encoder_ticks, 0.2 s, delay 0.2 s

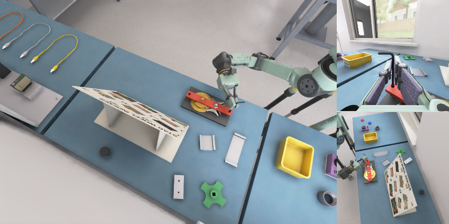R joints 73 56 -72 117 -38 69 -59, 609 100 106, -12 99 1, 99 12 0, 5. Torso joints 567. Base. Camera 908 441 776, -1 -40 -92, -100 -2 2
2882,2687,1232,3376,1619,2829,1377,5,567,0,0,2048

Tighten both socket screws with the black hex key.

2904,2684,1225,3400,1601,2805,1389,0,567,0,0,2048
